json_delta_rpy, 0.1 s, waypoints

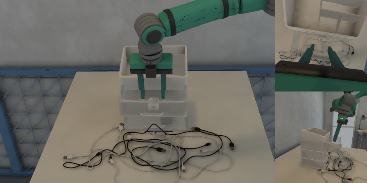R 254 751 200, 24 1 -97, 0 -100 -1, 56. Camera -797 679 905, 83 10 -55, 8 -100 -5

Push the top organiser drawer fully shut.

{"arm": {"position": {"x": -4.3, "y": 0.4, "z": 15.0}, "rotation": {"roll": -0.5, "pitch": -0.2, "yaw": 0.0}}}
